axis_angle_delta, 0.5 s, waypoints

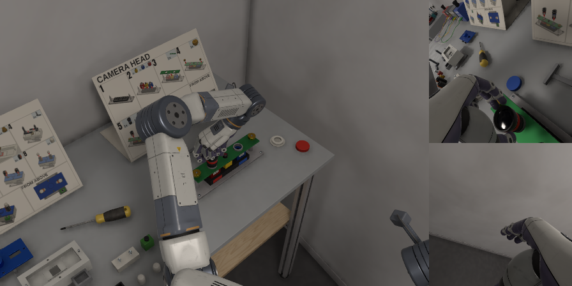R 519 42 274, 0 0 -100, 100 0 0, 96, tips 15 -12 123, 21 106 124, 4 106 125, -13 107 122, -28 104 102. L 250 664 111, 0 -1 -100, 100 4 0, 44, tips 15 -17 124, 24 -76 125, 7 -76 125, -10 -40 66, -22 -39 59. Base. Camera -17 -206 1097, 21 67 -72, 95 -30 0

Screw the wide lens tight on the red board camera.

right position: 0.0 0.0 0.1; rotation: 0.93 0.33 0.14 0.1
left position: 0.2 0.0 0.1; rotation: 0.01 0.01 1.00 17.5; thumb: 0.0 0.0 0.0; index: 0.0 0.0 0.0; middle: 0.0 0.0 0.0; ring: 0.0 0.0 0.0; little: 0.0 0.0 0.0
base: 0.0 0.0 0.0
